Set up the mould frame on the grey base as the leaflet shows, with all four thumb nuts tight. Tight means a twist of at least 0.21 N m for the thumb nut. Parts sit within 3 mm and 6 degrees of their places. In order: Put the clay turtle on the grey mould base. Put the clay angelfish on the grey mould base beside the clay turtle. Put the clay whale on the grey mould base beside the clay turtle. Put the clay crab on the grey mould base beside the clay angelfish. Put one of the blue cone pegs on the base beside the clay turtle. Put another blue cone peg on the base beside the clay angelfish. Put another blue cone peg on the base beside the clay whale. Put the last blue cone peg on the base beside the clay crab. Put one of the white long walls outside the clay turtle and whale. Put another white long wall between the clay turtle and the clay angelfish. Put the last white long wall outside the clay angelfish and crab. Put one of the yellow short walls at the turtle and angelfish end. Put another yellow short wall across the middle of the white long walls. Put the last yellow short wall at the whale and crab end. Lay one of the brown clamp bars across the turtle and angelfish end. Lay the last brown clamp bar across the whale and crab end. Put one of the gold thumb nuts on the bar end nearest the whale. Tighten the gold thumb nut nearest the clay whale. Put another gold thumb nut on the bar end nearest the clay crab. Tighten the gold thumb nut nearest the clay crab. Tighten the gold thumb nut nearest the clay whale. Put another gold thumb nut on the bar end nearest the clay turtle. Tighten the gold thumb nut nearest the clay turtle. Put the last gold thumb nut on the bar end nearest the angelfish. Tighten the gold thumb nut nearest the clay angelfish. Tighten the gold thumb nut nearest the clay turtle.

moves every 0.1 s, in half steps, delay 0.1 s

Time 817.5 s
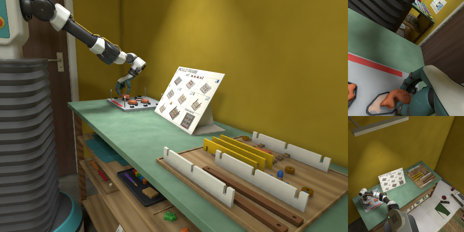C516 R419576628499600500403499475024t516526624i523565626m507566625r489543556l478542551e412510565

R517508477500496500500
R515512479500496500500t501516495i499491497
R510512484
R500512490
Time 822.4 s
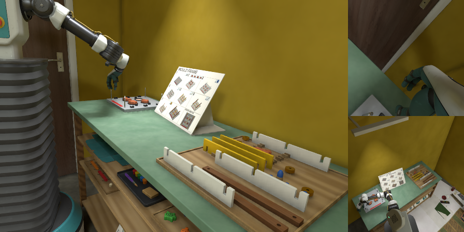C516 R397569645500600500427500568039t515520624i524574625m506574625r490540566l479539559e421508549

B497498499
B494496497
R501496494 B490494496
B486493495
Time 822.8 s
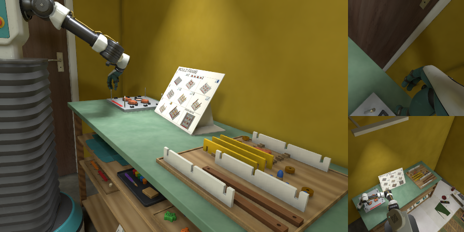C516 R399569643500600499427501569039t515520624i524574625m506574625r490540566l479539559e423508547

B483491493
B480489492
B476487491
B472486489
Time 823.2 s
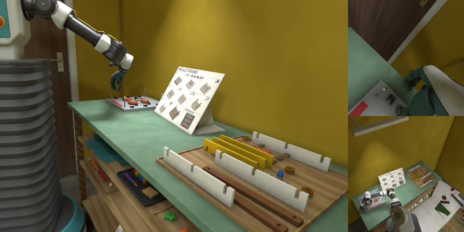C516 R410569633500600499429500570039t515520624i524574625m506574625r490540566l479539559e430508537

B470484488
B467483487
B464481486
B462480485
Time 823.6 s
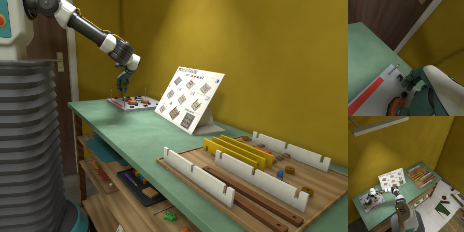C516 R423568617501600500431500573039t515520624i524574625m506574625r490540566l479539559e441508523

B458479482
B456478482
R515510504 B456476483
B455475483
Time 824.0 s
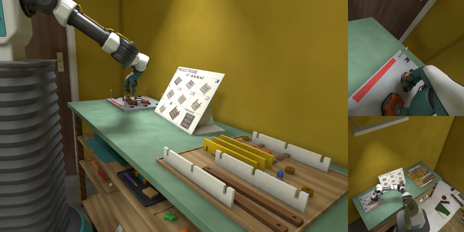C516 R441569599500600500435500576039t515520624i524574625m506574625r490540566l479539559e453510502

R500502498 B454476482
B452476481
B452475481
B450474481
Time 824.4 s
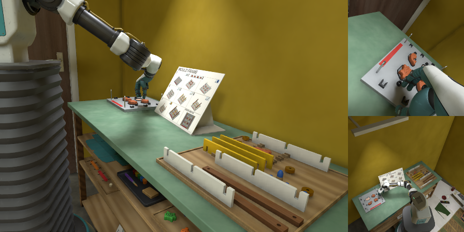C516 R462569572500600500440500580039t515520624i524574625m506574625r490540566l479539559e467510479

B449473481
B448473481
B450474480
B451475480
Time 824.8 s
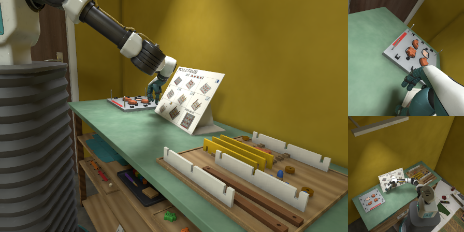C516 R481569546500600500444500583039t515520624i524574625m506574625r490540566l479539559e479511453

B452475480
B453475481
B454475482
B455476482
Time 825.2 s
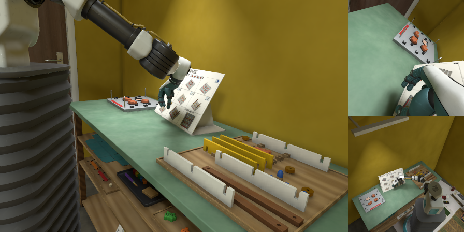C516 R496569523500600500448500586039t515520624i524574625m506574625r490540566l479539559e491511427

B457478483
B458479484
B461480485
B463481485
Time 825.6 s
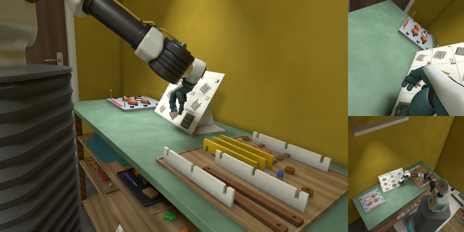C516 R511569497500600500453500588039t515520624i524574625m506574625r490540566l479539559e500511404

B466482486
B468483488
B471484489
B475486490
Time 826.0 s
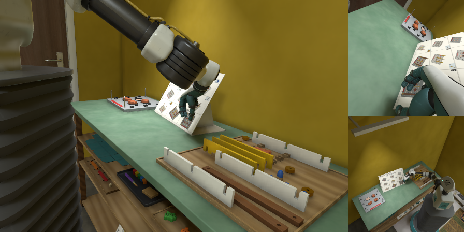C516 R520569479500600500456500590039t515520624i524574625m506574625r490540566l479539559e506511386

B478488491
B481490492
B485492494
B488494495
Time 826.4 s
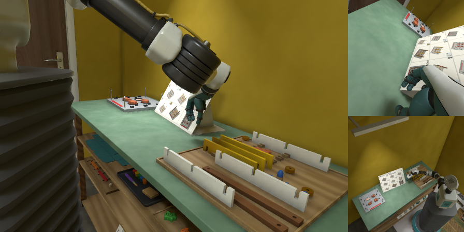C516 R524569470500600500458500591039t515520624i524574625m506574625r490540566l479539559e509511375

B491495497
hold
hold
hold
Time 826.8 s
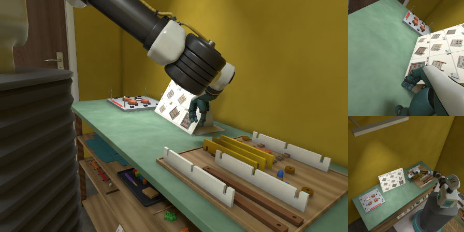C516 R526569467500600500458500591039t515520624i524574625m506574625r490540566l479539559e510511372

hold
hold
hold
R517500491500508500500t500501500i500499500m500499500
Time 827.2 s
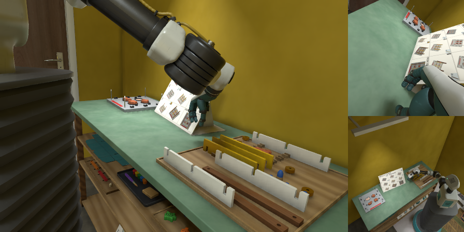C516 R526569467500600500458500591039t515520624i524574625m506574625r490540566l479539559e510511372

R536500484500518500500t500506499i500497499m500497499r500500498l500500499
R557502475500530500500t500502500i500499500m500499500r500500499l500501500
R566502469500536500500t500505500i500498500m500497500r500500499l500500499
R573502466500538500500t499497501i500501501m500501501r500500501l500500501
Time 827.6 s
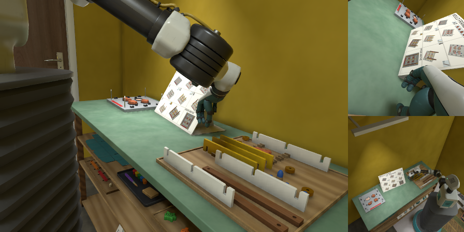C516 R538569462500600500478500598032t516524624i524572625m506571625r490540565l478539559e514505368

R574502468500538500500
R574502468500538498500i500501500
R574502468500538498500t500499500
R573502466500538498500
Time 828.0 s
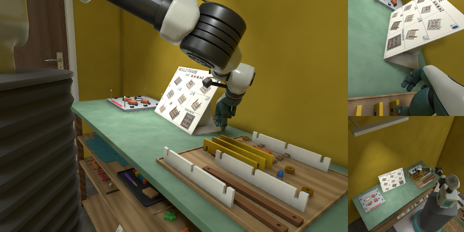C516 R553569455500600500505500600037t515521624i524573625m506573626r490540566l478539560e517497364

R573502466500538500500
R573502466500538500500
R574502468500538498500
R574506468500538498500
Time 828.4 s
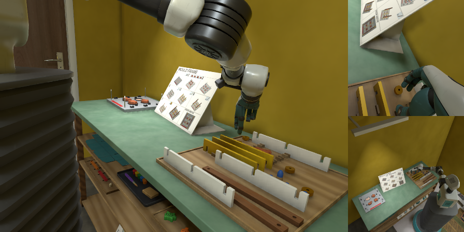C516 R568570448500600500530500595037t515521624i524573625m506573626r490540566l478539560e518494363

R574510468502538498500
R574520468502538500500
R568534471500534498500
R545546478498524498500
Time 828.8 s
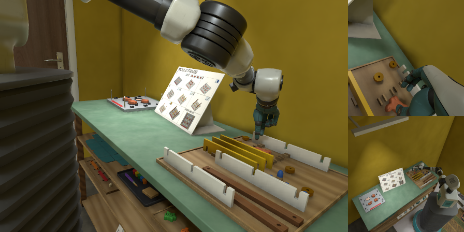C516 R583574442500600500553500585037t515521624i524573625m506573626r490540566l478539560e516501367

R520550489498514498500
R506534497
hold
hold
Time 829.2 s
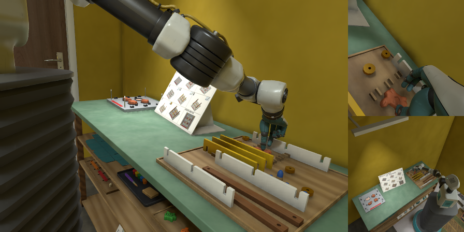C516 R585580441500600500556500583037t515521624i524573625m506573626r490540566l478539560e513507372

hold
hold
R496502501
hold
R496502503
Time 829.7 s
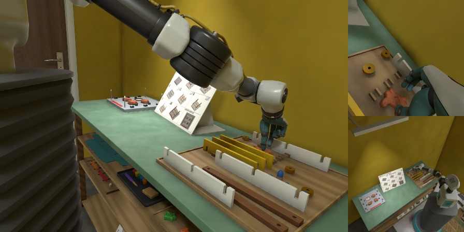C516 R584580441500600500556500583037t515521624i524573625m506573626r490540566l478539560e512507372

hold
hold
hold
R489510496502500500500
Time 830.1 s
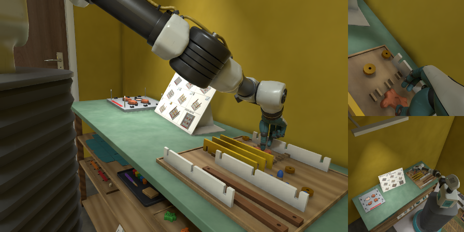C516 R584580442500600500556500583037t515521624i524573625m506573626r490540566l478539560e512508372

R481520493502502500500
R483526493
R491524497
hold
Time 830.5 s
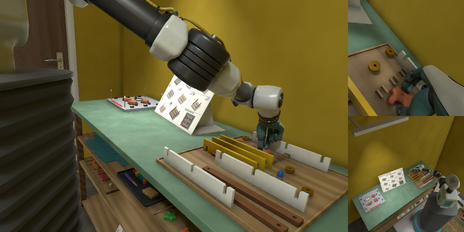C516 R582585441500600501557499582037t515521624i524573625m506573626r490540566l478539560e511510371

R496508501
R498500500
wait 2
Rt500505500i500495500m500494500
hold
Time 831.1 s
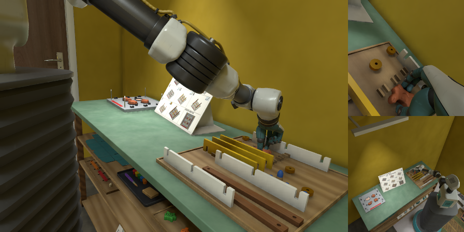C516 R582585441500600501557499582036t515521624i524573625m506573626r490540566l478539560e511510371

Rt500505500i500495500m500494499
Rt500504500i500495500m500494499
Rt500504500i500495500m500495500
Rt500501500i500499500m501500500
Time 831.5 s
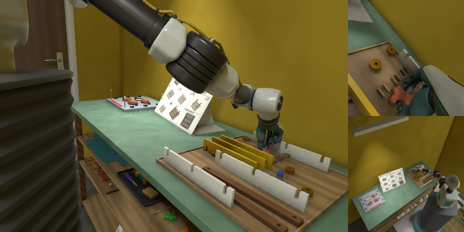C516 R582585441500600501557499582024t515526625i524566626m506565626r490540566l478539560e511510371

Rt501508498i500498499m500498499r500500499l501500499
Rt501514496i499495498m500495497r500500497l501500497
Rt501518495i499492498m499492497
Rt501516495r500500497l501500497
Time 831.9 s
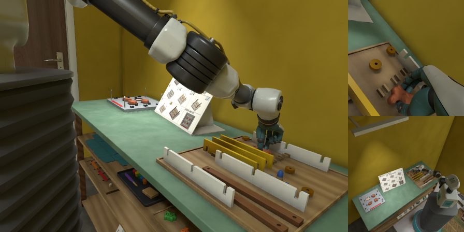C516 R582585441500600501557499582022t515528624i524566625m506565625r490540564l479539558e511510371

Rt501516495i499491498m500491497r500500497l501501497
Rm500491497
Rr500500497l500500498
Rl500500498
Rr500501497l500500498
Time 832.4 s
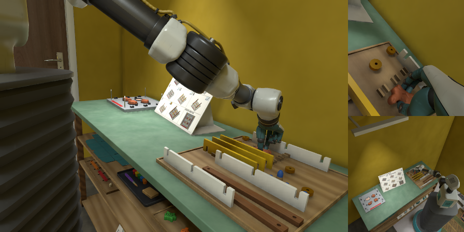C516 R582585441500600501557499582022t515528624i524565625m506565625r490540560l479540554e511510371

R498496500
R498472500r500501498l500501498
R494446503500498500500
R472430515500492500500
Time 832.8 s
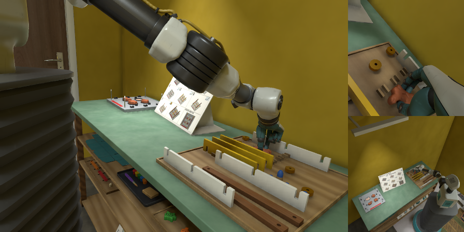C516 R582582441500600501557499582022t515528624i524565625m506565625r490541557l478540552e513506368

R442434530500486500500t502516496r500501499l500501499
R414456546500480502500
R401478555500476502500
R396494557500474502500t502517495r499501499
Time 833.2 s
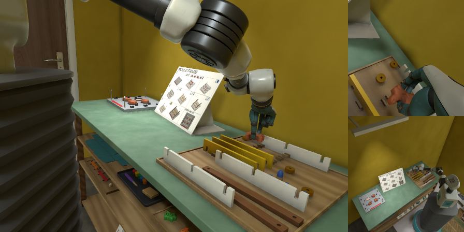C516 R568570449500600501546499589022t515528624i524565625m506565625r490542556l478542551e517496361

R396498557500474500500
R396500557500474500500
R394500558500474500500
R394500558500474500500
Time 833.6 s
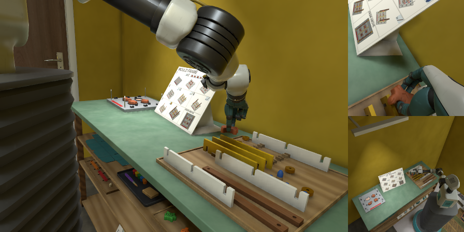C516 R550570459500600500532500595022t515528624i524565625m506565625r490542556l478542550e513505363

R398500557500474500500
R396502559500474502500
R396502559500474502500
R396500557500474500500
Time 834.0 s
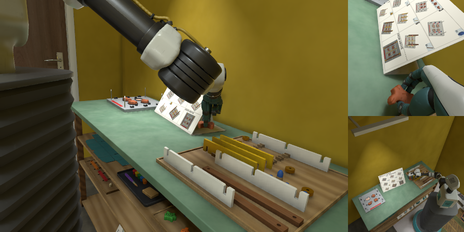C516 R529570470499600500514500599022t515528624i524565625m506565625r489543556l478542550e503520370

R396500557500474500500
R396500557500476500500
R396502557500476500500
R396500557500474500500
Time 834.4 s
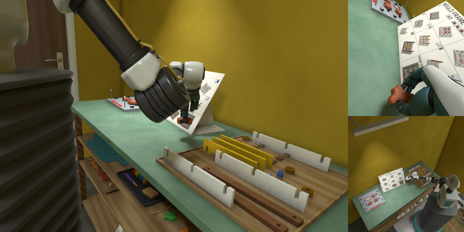C516 R509570482500600500497500600022t515528624i524565625m506565625r489543556l478542550e488533383

R400500555500474500500
R416500546500480500500
R437502535500484500500
R466500518
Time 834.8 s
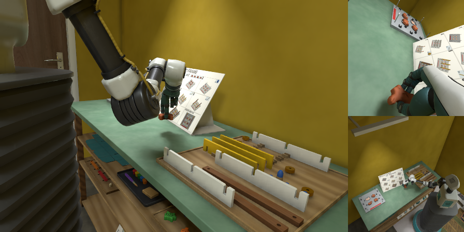C516 R491570492500600500481500598022t515528624i524565625m506565625r489543556l478542550e474538395

R487500506
hold
hold
hold
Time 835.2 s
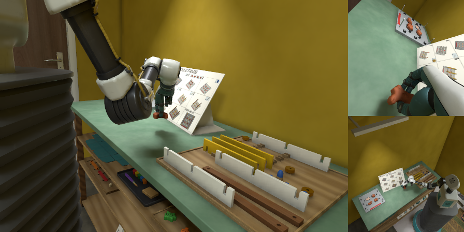C516 R488570493500600500479500598022t515528624i524565625m506565625r489543556l478542550e472538396

hold
R500502498
hold
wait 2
B501500501
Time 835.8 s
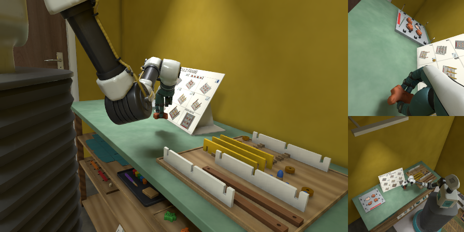C516 R488570493500600500479500598022t515528624i524565625m506565625r489543556l478542550e473538396

B505502506
R498502500 B512504512
B519507519
B525509525
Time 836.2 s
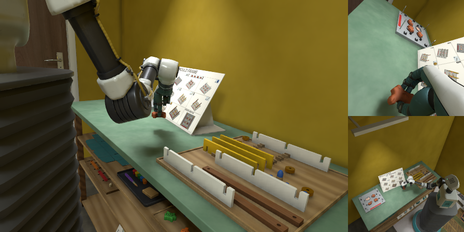C516 R482570502499600500475500597022t515528624i524565625m506565625r489543556l478542550e471538402

B530511532
B535513537
B540515542
B544517546
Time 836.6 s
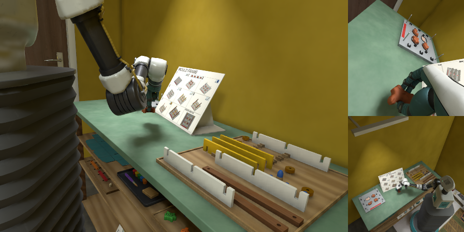C516 R464570526500600500464500593022t515528624i524565625m506565625r489543556l478542550e464539424

B547518550
B550519552
B552520554
B553521555
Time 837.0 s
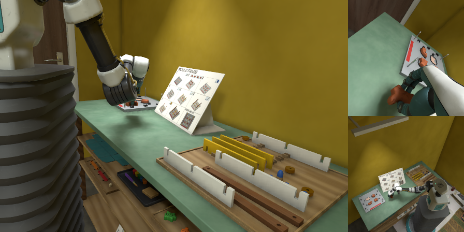C516 R435570556500600500451500587022t515528624i524565625m506565625r489543556l478542550e451539455

B552521555
B552521555
B550520553
B548519551
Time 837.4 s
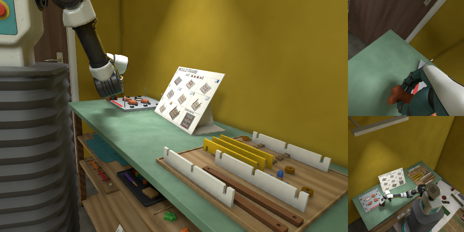C516 R405570579500600500439500579022t515528624i524565625m506565625r489543556l478542550e432538484

B545517548
B541515543
B537514538
B532512534
